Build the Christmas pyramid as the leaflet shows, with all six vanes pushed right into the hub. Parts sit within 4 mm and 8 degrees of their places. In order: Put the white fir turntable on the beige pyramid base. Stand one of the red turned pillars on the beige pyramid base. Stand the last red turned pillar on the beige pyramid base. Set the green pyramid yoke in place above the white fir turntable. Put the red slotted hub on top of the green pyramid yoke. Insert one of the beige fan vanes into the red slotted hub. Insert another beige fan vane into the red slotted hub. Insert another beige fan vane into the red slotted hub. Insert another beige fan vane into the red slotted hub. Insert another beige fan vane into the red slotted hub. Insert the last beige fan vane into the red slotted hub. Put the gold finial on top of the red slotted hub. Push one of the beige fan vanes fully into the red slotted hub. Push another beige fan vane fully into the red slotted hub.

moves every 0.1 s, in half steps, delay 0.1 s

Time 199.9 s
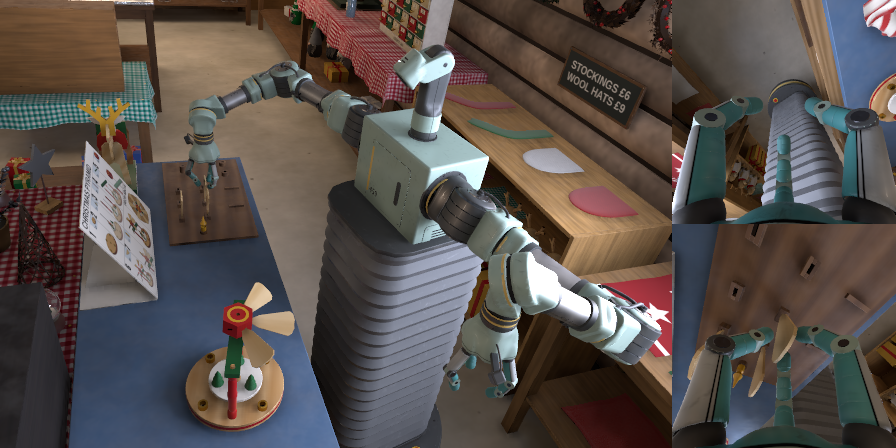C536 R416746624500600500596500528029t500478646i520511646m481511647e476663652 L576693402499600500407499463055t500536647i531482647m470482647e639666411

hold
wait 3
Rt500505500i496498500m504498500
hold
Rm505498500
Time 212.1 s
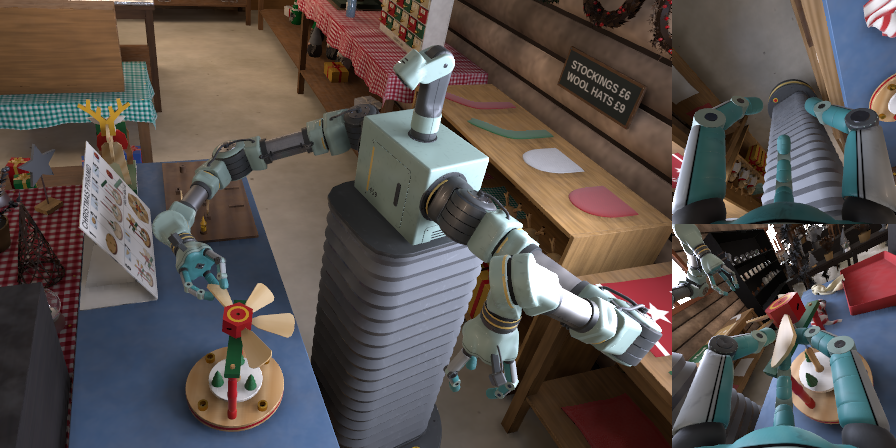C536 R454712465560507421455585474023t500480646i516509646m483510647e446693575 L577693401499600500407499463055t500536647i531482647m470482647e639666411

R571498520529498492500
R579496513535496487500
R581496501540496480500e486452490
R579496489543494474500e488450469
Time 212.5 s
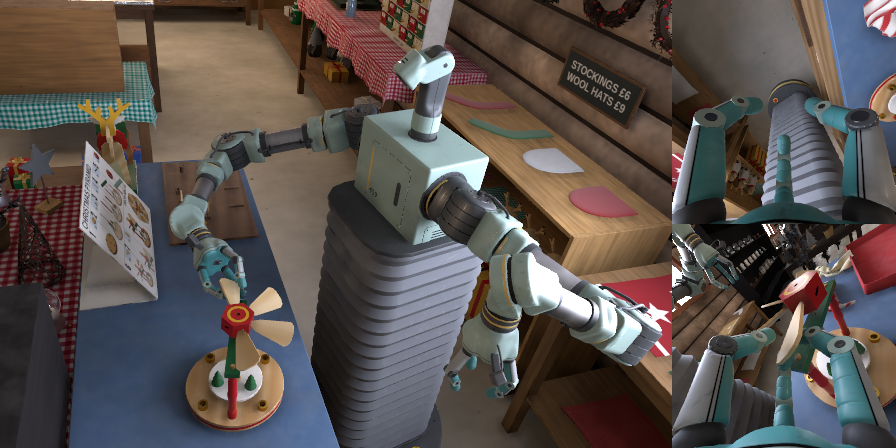C536 R465713467562517423459590487023t500480646i517509646m483510647e445689580 L577693401498600500407499463055t500536647i531482647m470482647e639666411

R572496482542494470500e490452453
R563496477540494468500e494464444
R546492496533494473500
R530482528522496481500
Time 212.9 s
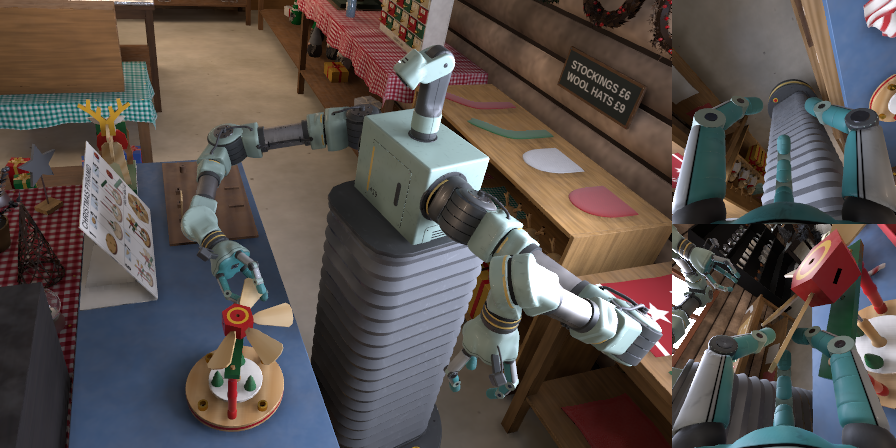C536 R476713464567523430474596507023t500480646i517509646m483510647e443682575 L577693401499600501407499463055t500536647i531482647m470482647e639666411

R515472563
R506464588i501500500
R502464587
R500472573
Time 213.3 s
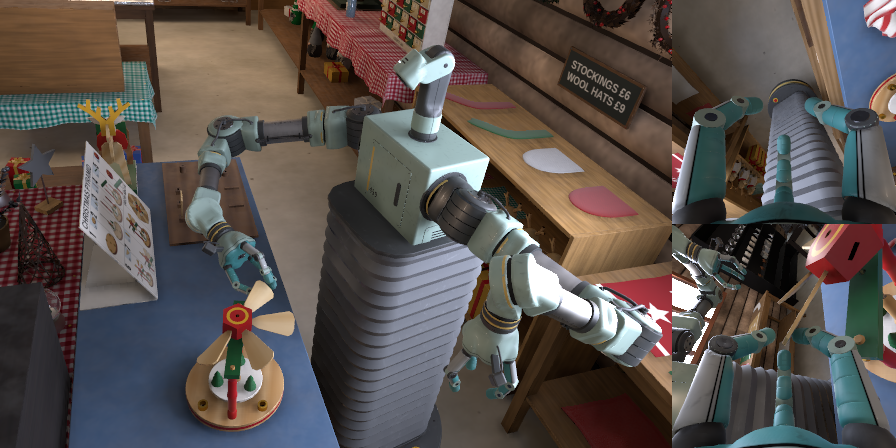C536 R479709473569523432480597513023t500480646i517510646m483510647e442678579 L576693401499600500407499463055t500536647i531482647m470482647e639666411

R500480546500498500500
R501488524
R501494510
hold
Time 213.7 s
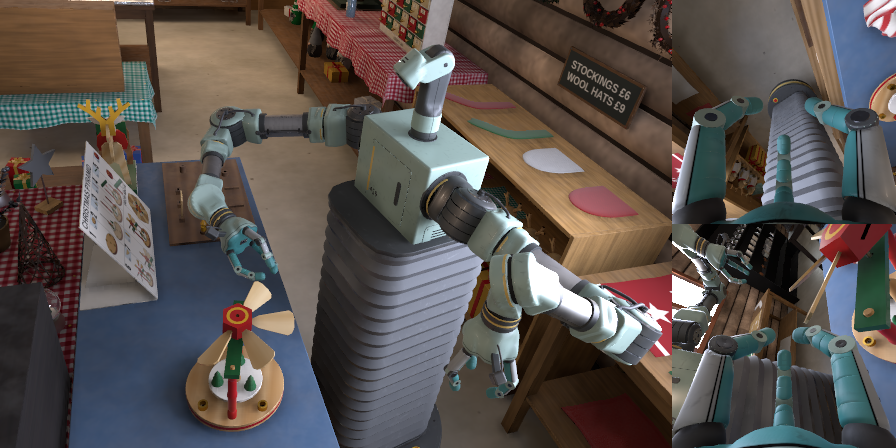C536 R479706480570524432480597513024t500480646i518510646m483510647e442675588 L577693401498600500407499463055t500536647i531482647m470482647e639666411

hold
hold
hold
hold
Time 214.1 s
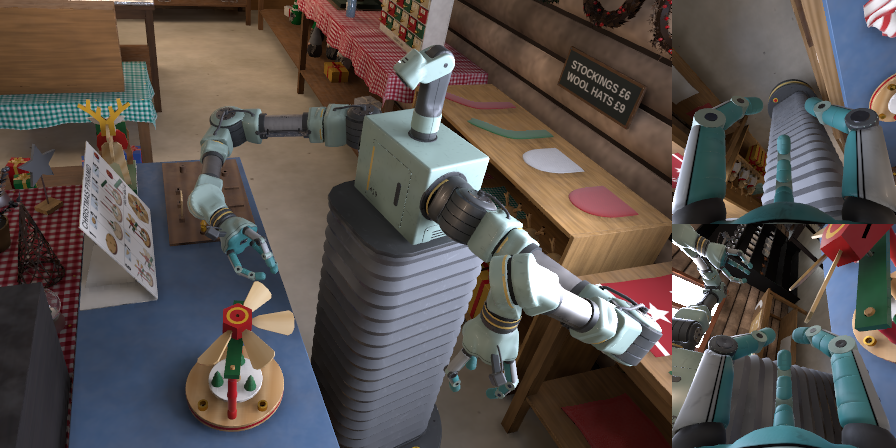C536 R479706480570524432480597513024t500480646i518510646m483510647e442675588 L577693401499600500407499463055t500536647i531482647m470482647e639666411

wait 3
R497494521506498499500t500497500i502501500m497501500
R491492538514496498500
R480490559529492494500t500498500
R470494573543488490500e496434515
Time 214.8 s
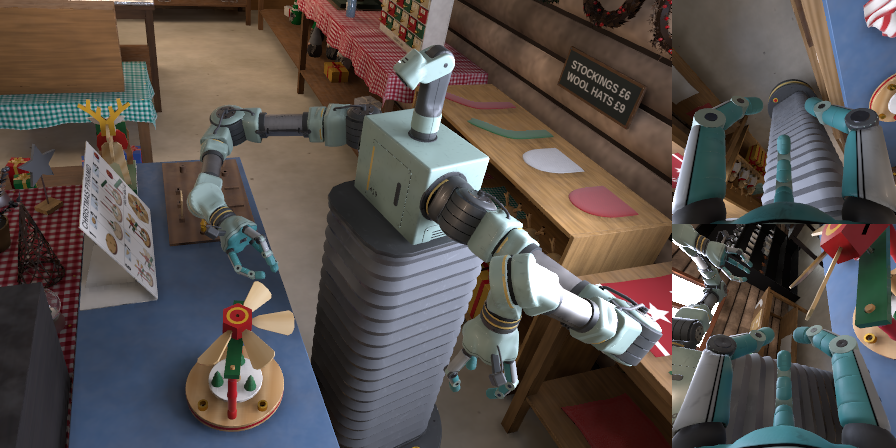C536 R478706482570525434481597515027t500478646i519510646m481511647e442674589 L577693401499600501407499463055t500536647i531482647m470482647e639666411

R460498578555484488500e494422497
R456502579563482487500
R454506575567482485500
R453508571569482485500
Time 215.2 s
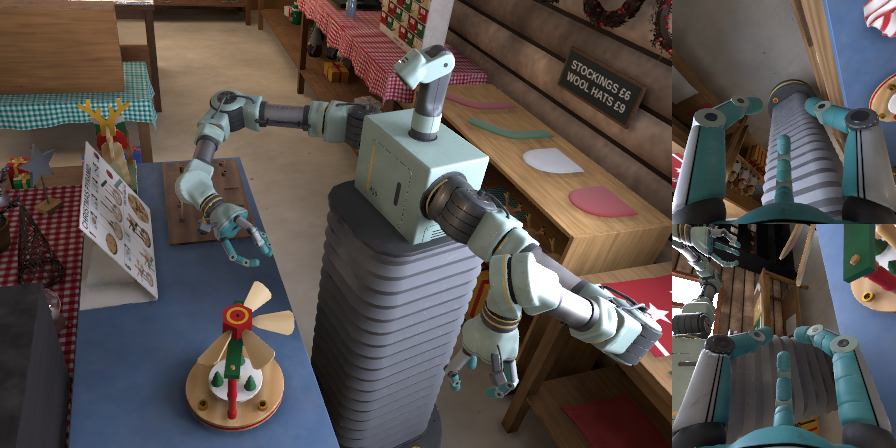C536 R473706493576536446484591538029t500477646i520511646m480511647e441663591 L577693401498600500407499463055t500536647i531482647m470482647e639666411

R453508569569480485500
R453510567569480487500
R453510567569480489500
R453510569569482490500
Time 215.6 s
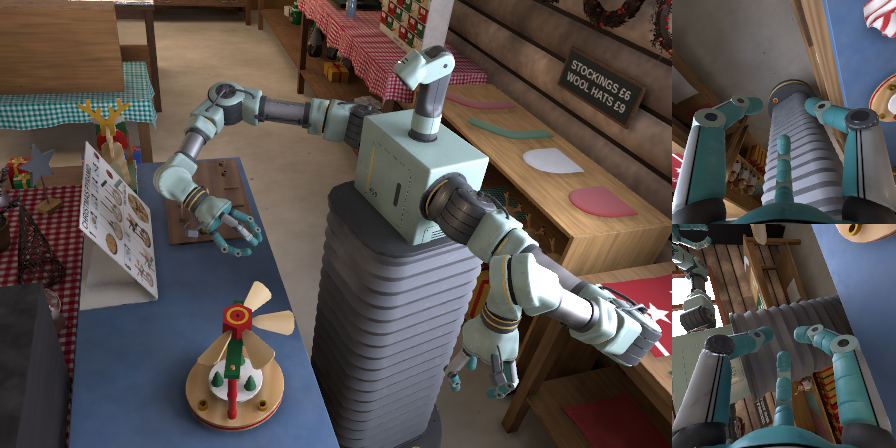C536 R466708505584544469486573567029t500477646i520511646m480511647e441656584 L577693401498600500407499463055t500536647i531482647m470482647e639666411

R450512574570484492500
R448512578570486494500e501508437
R443514585570490498500e501516447
R442516589571492502500e502522457
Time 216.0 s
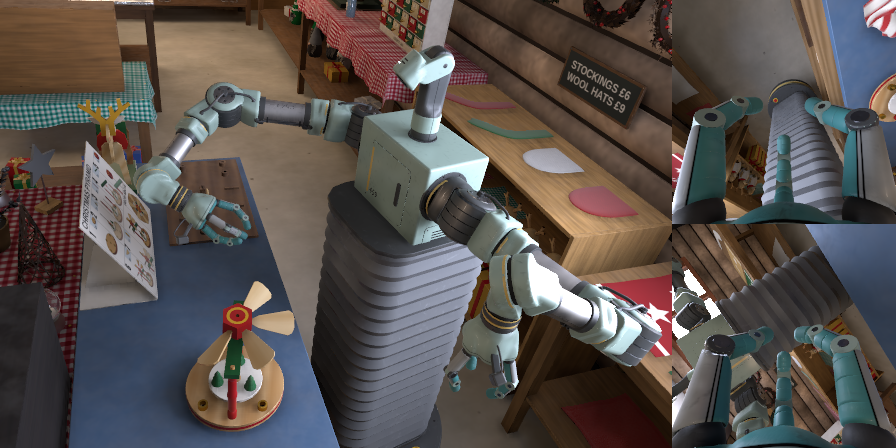C536 R458710516588547494483545588029t500477646i520511646m480511647e441654575 L577693401499600500407499463055t500536647i531482647m470482647e639666411

R438518595570496511500e503508463
R435520600569500517500e504502471
R434520604566504525500e503498490
R430520608561506534500e500492502
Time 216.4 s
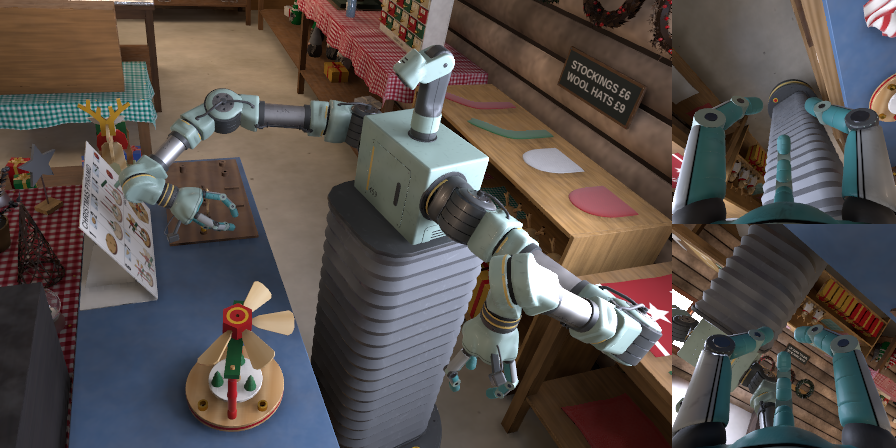C536 R448713531587548514480509598029t500477646i520511646m480511647e441655570 L576693401499600500407499463055t500536647i531482647m470482647e639666411

R431518612556512541500e497488525
R429518613551516546500e498486541
R431518612545524548500e498486561
R434518608537530549500e499492579
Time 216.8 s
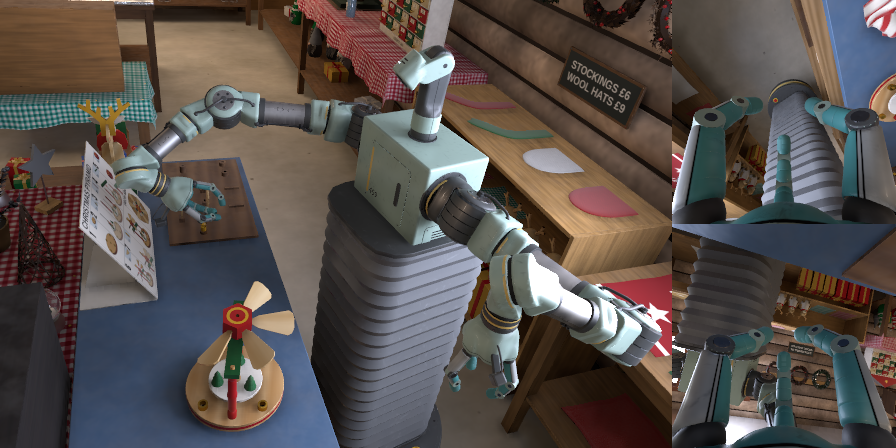C536 R437717548578557525488474596029t500477646i520511646m480511647e441653574 L577693401498600500407499463055t500536647i531482647m470482647e639666411

R437516603531538550500e503494594
R443516597525542549500e508502604
R446514592519546550500e511504608
R447512588515550548500e517506609
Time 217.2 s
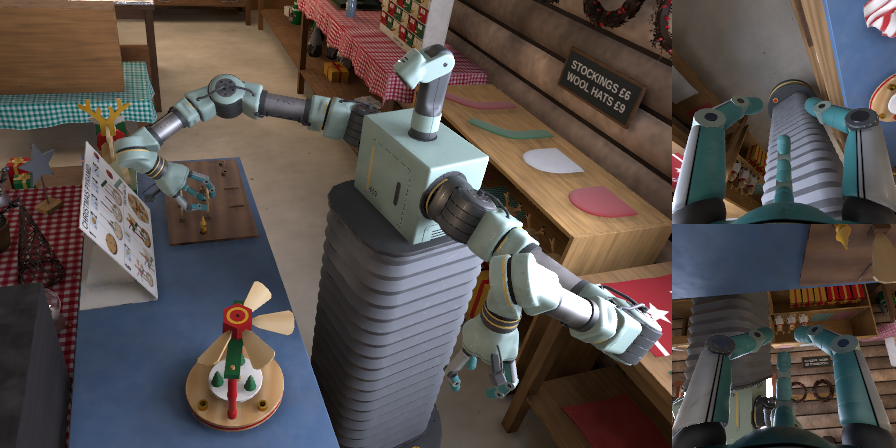C536 R426720564566571525514456589029t500477646i520511646m480511647e442652588 L577693401498600500407499463055t500536647i531482647m470482647e639666412

R451510583511552549500
R454510577507552548500
R458510574505552548500
R459510572503552548500
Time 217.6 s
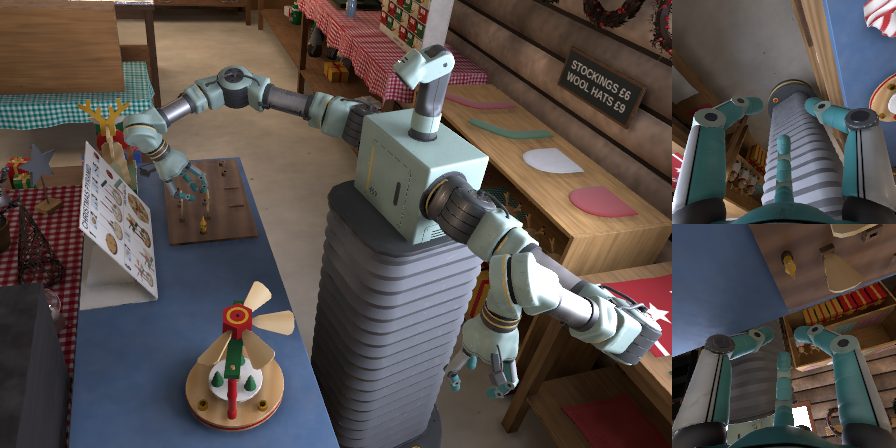C536 R418723577551585514548458577029t500477646i520511646m480511647e445653606 L576693401499600500407499463055t500536647i531482647m470482647e639666411

R459512570501554548500
R461514568501554548500
R461520568501554548500
R463524566500552546500
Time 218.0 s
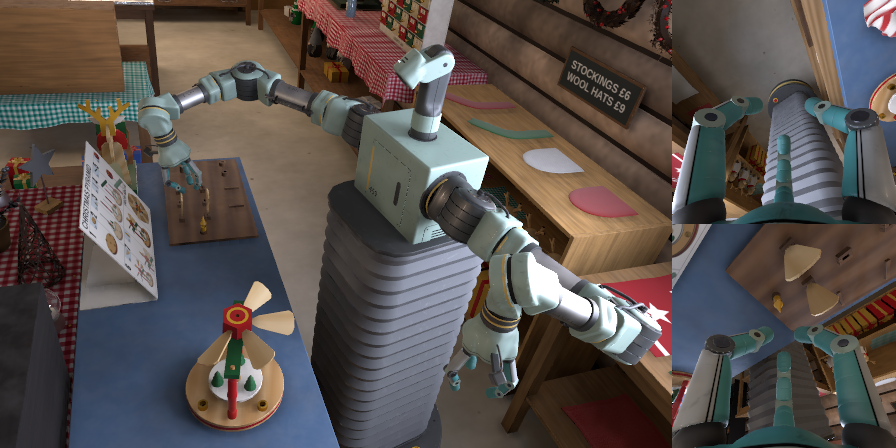C536 R411725588530595504577473559029t500477646i520511646m480511647e452655622 L576693401499600500407499463055t500536647i531482647m470482647e639666411

R466530559500546542500
R473534550501538536500
R481534535500528526500
R489534524500518516500
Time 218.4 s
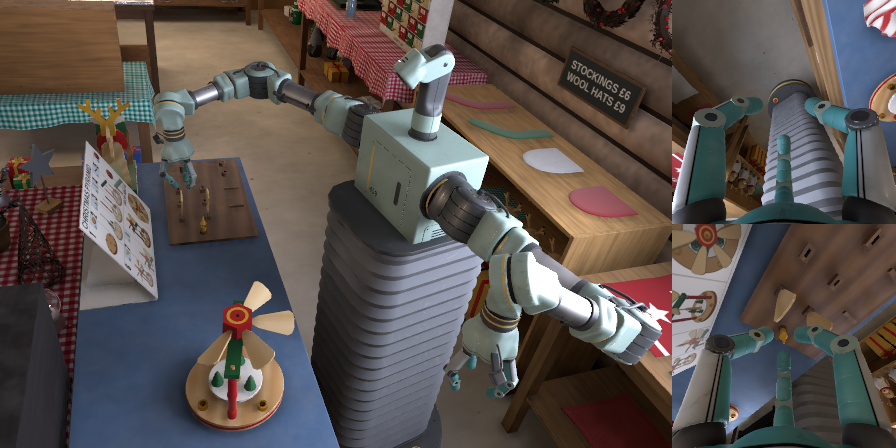C536 R404730597507600500593493536029t500477646i520511646m480511647e459658634 L576693402499600500407499463055t500536647i531482647m470482647e639666411

R495522511
R499514506501504504500
hold
R502500502
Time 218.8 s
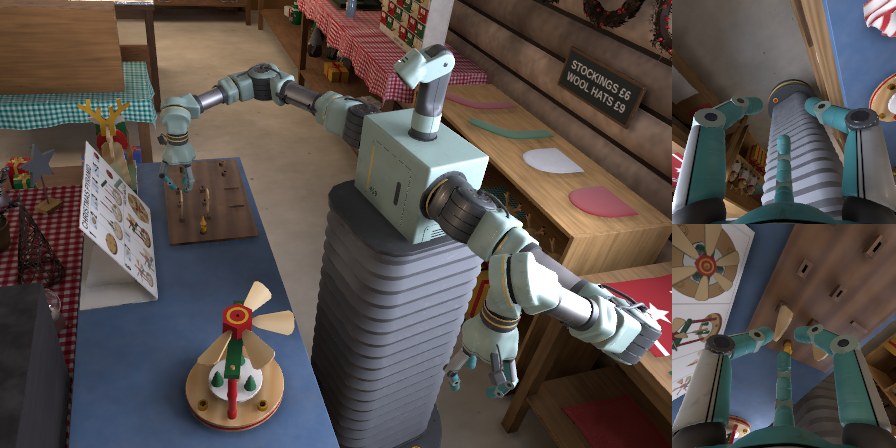C536 R402734600500600500596500529029t500477646i520511646m480511647e461661637 L576693402499600500407499463055t500536647i531482647m470482647e639666411

hold
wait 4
R502498500
R502498498
hold
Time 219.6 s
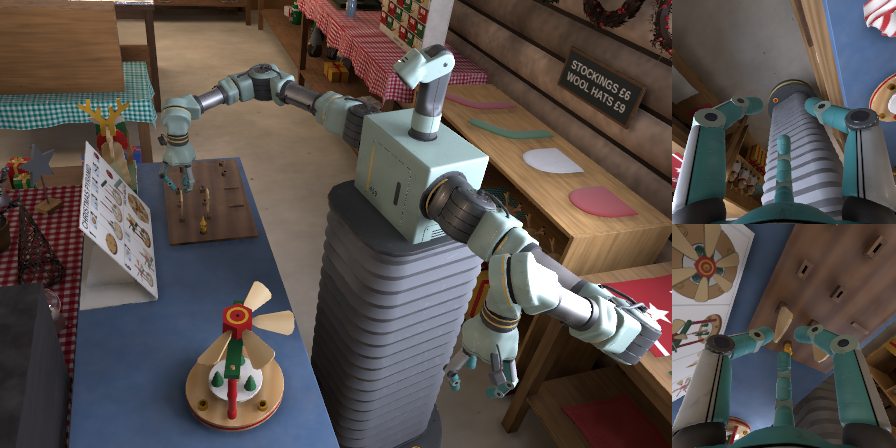C536 R402735600500600500596500529029t500477646i520511646m480511647e461661637 L576693402499600500407499463055t500536647i531482647m470482647e639666411

hold
hold
hold
R502514502
R502532502
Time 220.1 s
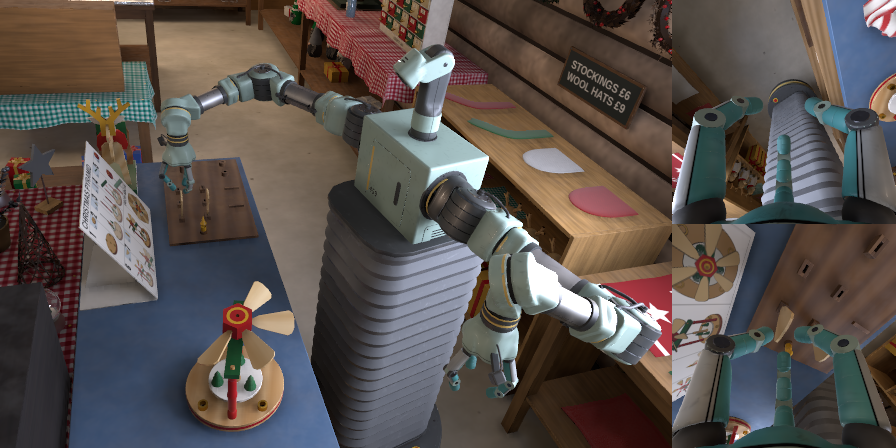C536 R402735600500600500596500529029t500477646i520511646m480511647e461661637 L576693402499600500407499463055t500536647i531482647m470482647e639666411

R502548502
R502554502
R502546502
R502536502
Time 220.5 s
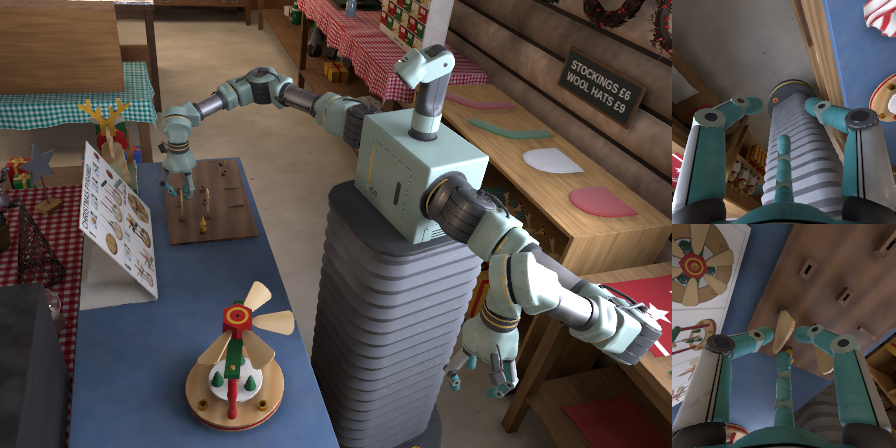C536 R402742600500600500596500529029t500477646i520511646m480511647e460663636 L576693401499600500407499463055t500536647i531482647m470482647e639666411

R502520500
hold
hold
hold
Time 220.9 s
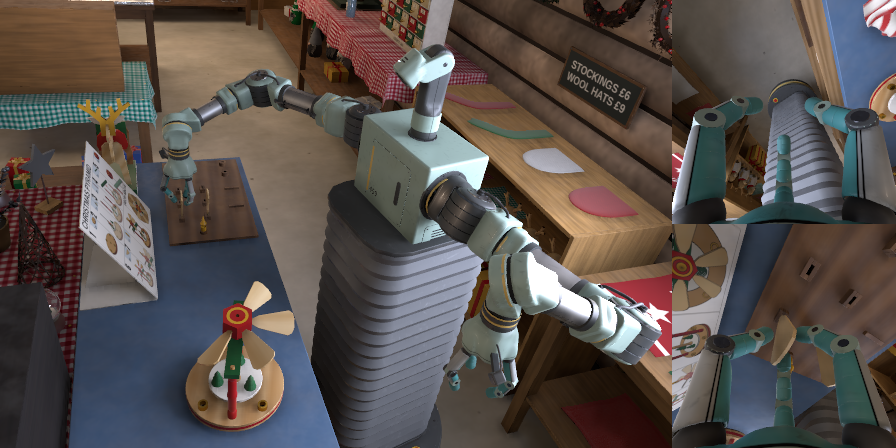C536 R402746600500600500596500529029t500477646i520511646m480511647e460665635 L576693402499600500407499463055t500536647i531482647m470482647e639666411

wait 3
Rt500505500i496498500m505497500
hold
hold
Rt500505500i496498500m505497500
Ri496498500m505497500
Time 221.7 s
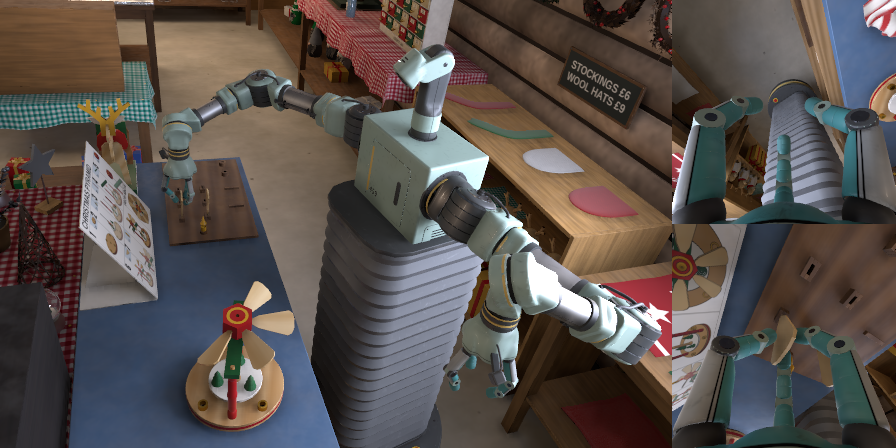C536 R402746600500600500596500529020t500482646i516509646m484509647e460665635 L576693402499600500407499463055t500536647i531482647m470482647e639666411

Rt500504500i496498500m505497500
Rt500505500i496498500m505497499
Ri496498500m505497499
Rt500505500i496498500m505497500
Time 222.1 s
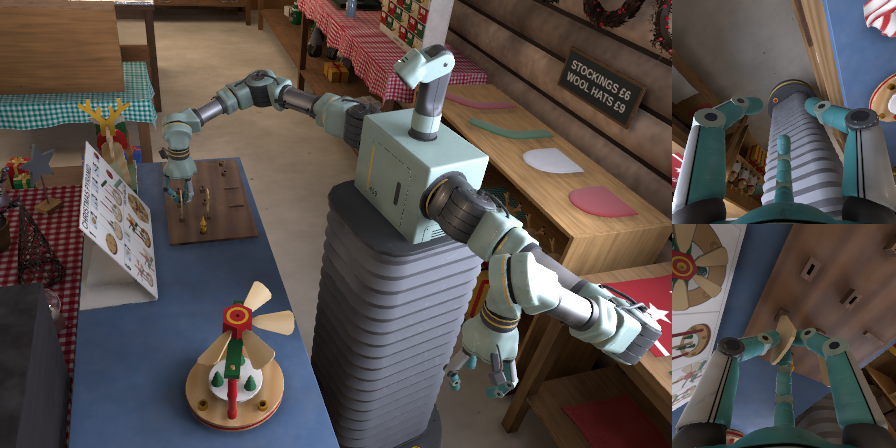C536 R402746600500600500596500529010t500487646i512507646m490506647e460665635 L576693402499600500407499463055t500536647i531482647m470482647e639666411

Rt500499500i496497500m500500499
Ri495497500m499500500
R502498502i495496499
Rt500502499i498498499m501499500
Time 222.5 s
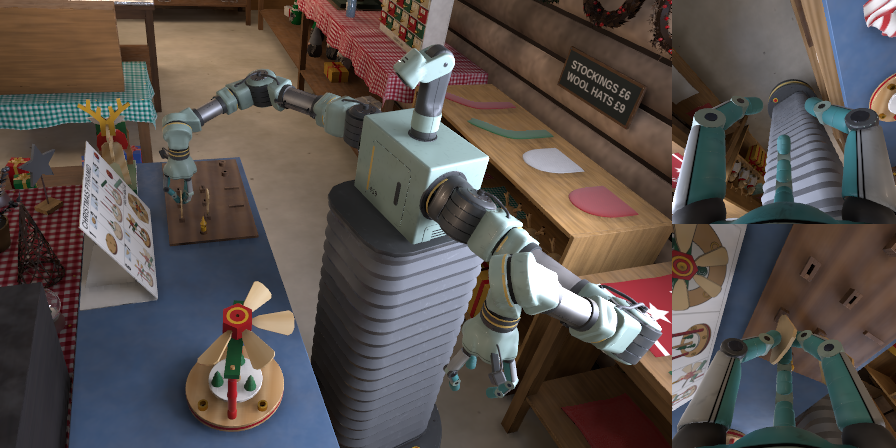C536 R402746600500600500596500529006t500487647i508505647m492506647e460665635 L576693401499600500407499463055t500536647i531482647m470482647e639666411

Rt500509496i493495495m509495495
Rt500515493i487492490m516491490
Rt500518490i482489486m519488486
R502496502t500516491
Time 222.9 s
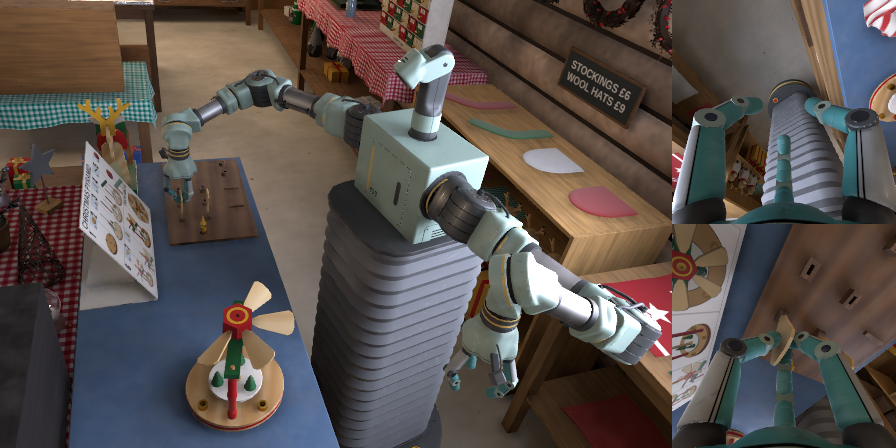C536 R402746600500600500596500529001t500489646i506504646m494505646e460665635 L576693402499600500407499463055t500536647i531482647m470482647e639666411

R502486502
R502476502
R502462500
R502452500
